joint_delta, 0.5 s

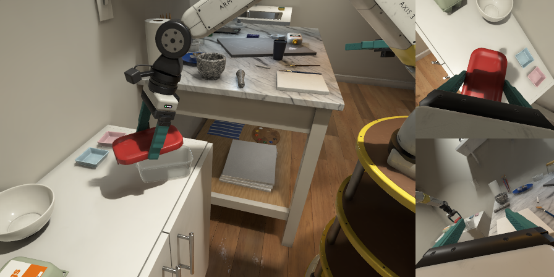R joints 26 21 -3 140 88 79 31, 497 -92 285, 50 86 -7, 82 -50 -28, 110. L joints 43 37 -20 80 3 39 30, 440 741 144, 9 30 -95, 100 -4 8, 97. Camera -131 896 519, 73 -42 -53, -49 -87 2

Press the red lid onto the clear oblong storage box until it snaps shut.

L511501558569508423413488
